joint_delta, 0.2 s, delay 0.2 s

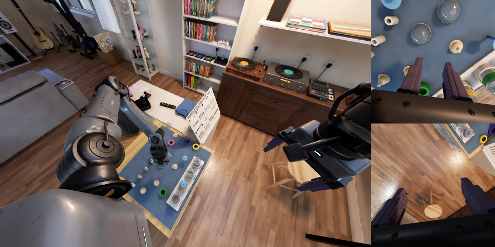R joints 150 -7 -130 86 -44 62 -172, 461 47 1424, 0 0 -100, 0 100 0, 94. L joints 40 82 -102 123 -35 -34 0, 172 375 912, 0 0 -100, 92 -40 0, 36. Torso joints 774. Base. Camera 191 66 1738, 25 53 -81, 91 -42 0

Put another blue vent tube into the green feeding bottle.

R500499499499500501500500 L445576475422631606359500 B500500500
